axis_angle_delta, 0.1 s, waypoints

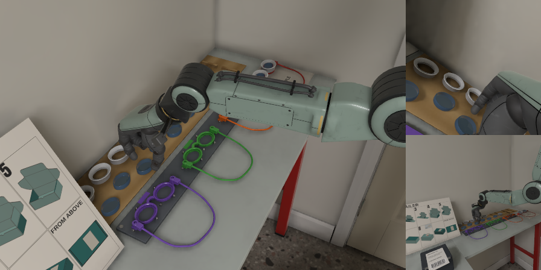R 643 79 784, 1 0 -100, 100 -6 1, 24, tips 19 26 148, 20 86 150, 8 52 90, -14 48 80. Base. Camera 218 587 1428, 36 -66 -66, -88 -47 0

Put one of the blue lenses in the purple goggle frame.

position: 0.0 0.1 -0.8; rotation: 0.16 0.78 -0.61 0.6; gripper: 2.4; thumb: 0.0 0.0 0.0; index: 0.0 -0.1 0.0; middle: 0.0 0.0 0.0; ring: 0.0 0.0 0.0
base: 0.0 0.0 0.0
